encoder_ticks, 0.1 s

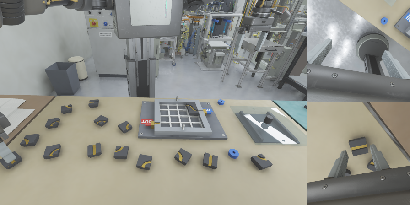R joints 90 45 -120 46 -68 20 -34, 576 -579 898, 0 0 -100, -78 -63 0, 49. L joints 126 47 -121 118 -76 19 157, 460 339 1091, 0 0 -100, 0 -100 0, 110. Torso joints 782. Base. Camera 961 -277 1265, -77 28 -57, 33 94 2
3074,2564,682,2573,1280,2279,1660,49,3477,2581,676,3393,1185,2266,3837,110,782,0,0,2048

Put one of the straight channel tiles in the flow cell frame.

3054,2558,681,2559,1297,2284,1651,49,3477,2581,676,3393,1185,2266,3838,110,782,0,0,2048
